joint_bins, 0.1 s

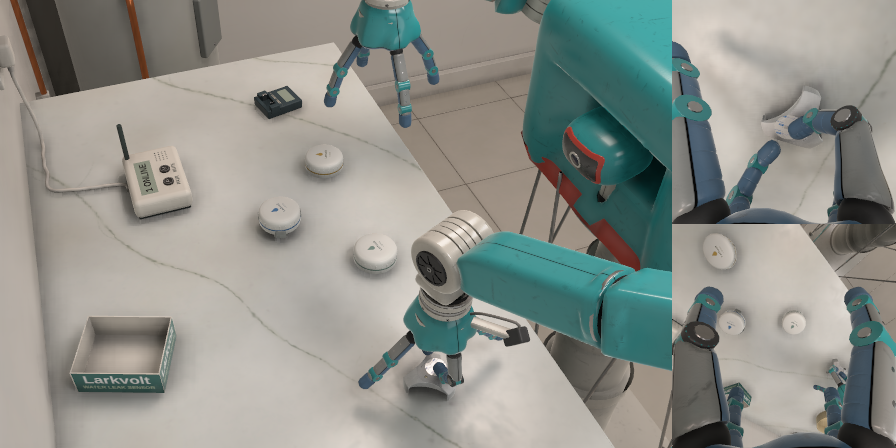R joints 97 43 -49 98 107 -115 -8, 401 -121 252, 0 0 -100, 0 100 0, 126, tips 0 -73 123, 72 0 123, 0 72 123, -72 0 123. L joints 100 52 -99 106 -76 65 161, 438 156 28, -1 -6 -100, -4 100 -6, 15, tips 0 14 111, 93 0 111, 0 -14 111, -93 0 111. Torso joints 430. Camera 741 640 811, -24 -67 -70, -94 34 0

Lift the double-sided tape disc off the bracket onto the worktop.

128 128 128 128 128 128 128 255 128 128 128 128 128 128 128 128 128 128 128 128 128 128 128 128 127 128 128 29 128 128 128 130 128 126 128 126 130 125 128 126 128
